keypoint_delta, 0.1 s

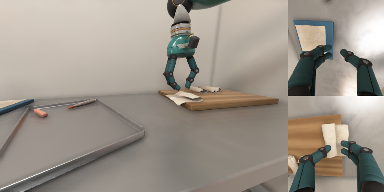R 128 42 381, 10 100 2, -98 10 -19, 24, tips 0 -21 146, 12 20 146, -12 20 146. L -420 23 204, -5 98 18, 29 19 -94, 21, tips 0 20 145, 12 -19 146, -12 -18 147. Base. Head -18 12. Camera 959, 0 21 98, 100 0 0

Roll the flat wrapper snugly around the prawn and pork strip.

R500500500506499502497500500t500497500i500503500m500503500 L500500500501501496498499504t500500500i500500500m500500500 B500500500
